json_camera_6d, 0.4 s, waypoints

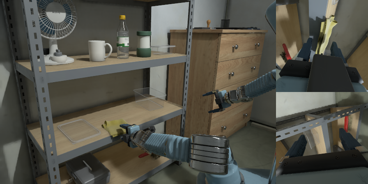R 423 67 1208, -57 25 78, 30 95 -9, 94. L -70 201 1004, -51 -1 86, -12 -99 -8, 56. Camera 942, 0 -96 -29
{"right": {"position": [0.423, 0.067, 1.208], "rotation": [0.767, -0.187, 0.614, 0.303, 0.949, -0.089], "gripper": 0.094}, "left": {"position": [-0.070, 0.201, 1.004], "rotation": [-0.853, 0.147, -0.501, -0.120, -0.989, -0.085], "gripper": 0.056}}

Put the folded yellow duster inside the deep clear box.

{"right": {"position": [0.423, 0.067, 1.208], "rotation": [0.766, -0.187, 0.615, 0.303, 0.949, -0.089], "gripper": 0.094}, "left": {"position": [-0.075, 0.180, 1.007], "rotation": [-0.850, 0.148, -0.506, -0.123, -0.989, -0.082], "gripper": 0.040}}
